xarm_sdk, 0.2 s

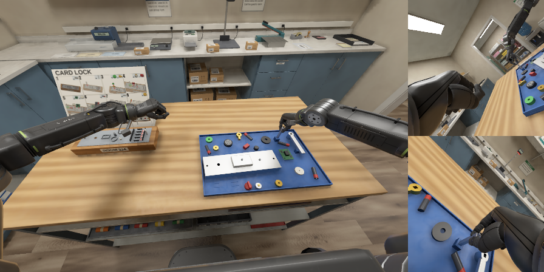R 555 -402 82, 0 0 -100, 100 0 0, 0, tips 11 33 104, 14 47 105, 5 37 56, -8 34 51, -18 33 46. L 596 106 171, 29 -62 -73, -24 69 -68, 0, tips 29 -55 85, 17 -35 54, 4 -34 54, -8 -32 49, -19 -32 46. Base. Head -5 48. Camera 133 -7 547, 66 -6 -75, -9 -100 0
right.set_servo_cartesian([555.1, -402.0, 82.2, -179.9, -0.1, 90.1])
right.set_gripper_position(0)
right.move_thumb(11.2, 33.1, 103.8)
right.move_index(14.0, 46.6, 105.3)
right.move_middle(5.2, 36.6, 56.2)
right.move_ring(-8.1, 33.5, 50.9)
right.move_little(-17.6, 33.2, 46.1)
left.set_servo_cartesian([596.4, 106.1, 170.7, -137.0, 3.0, -157.9])
left.set_gripper_position(0)
left.move_thumb(29.4, -54.5, 85.5)
left.move_index(16.8, -34.7, 53.6)
left.move_middle(4.4, -34.0, 53.7)
left.move_ring(-8.2, -31.8, 49.2)
left.move_little(-18.7, -31.7, 46.0)
base.move(0.0, 0.0, 0.0)
head.move(-4.9, 48.0)

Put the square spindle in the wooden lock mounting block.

right.set_servo_cartesian([554.9, -402.2, 82.4, -179.9, -0.1, 90.1])
right.move_thumb(18.5, 66.8, 83.0)
right.move_index(21.2, 12.6, 82.3)
right.move_middle(5.2, 36.6, 53.8)
right.move_ring(-8.1, 33.5, 48.8)
right.move_little(-17.5, 33.2, 44.5)
left.set_servo_cartesian([596.3, 106.2, 170.7, -137.0, 3.0, -157.9])
left.move_thumb(29.0, -55.2, 85.4)
left.move_index(16.9, -34.7, 53.4)
left.move_middle(4.4, -34.0, 53.6)
left.move_ring(-8.4, -32.0, 49.7)
left.move_little(-18.3, -31.2, 45.9)
